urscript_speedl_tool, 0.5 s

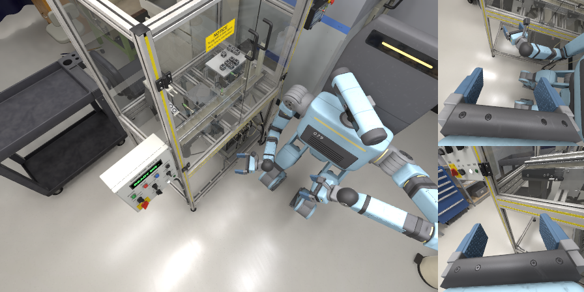R 141 1307 584, -98 17 14, 14 0 99, 94. L 432 1042 353, -60 65 47, 61 0 79, 92. Camera 2255, 2 88 47, 100 -2 0

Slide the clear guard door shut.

halt
